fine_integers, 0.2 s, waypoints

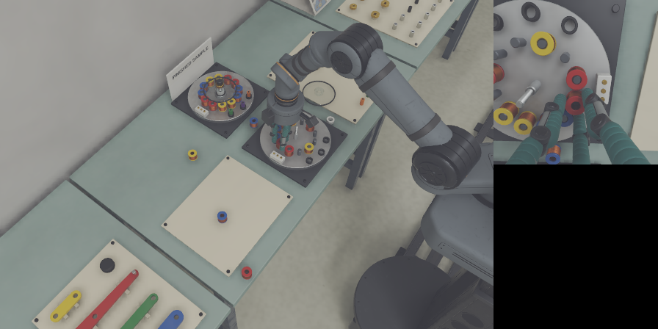R 610 58 910, 2 1 -100, -71 71 -1, 26. Base. Camera 177 755 2035, 35 -42 -84, -79 -61 -2
61006,5776,90980,-11952,28776,-7,2613,0,0,0

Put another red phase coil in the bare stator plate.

61007,5787,90140,-11945,28756,-2,1738,0,-13,0
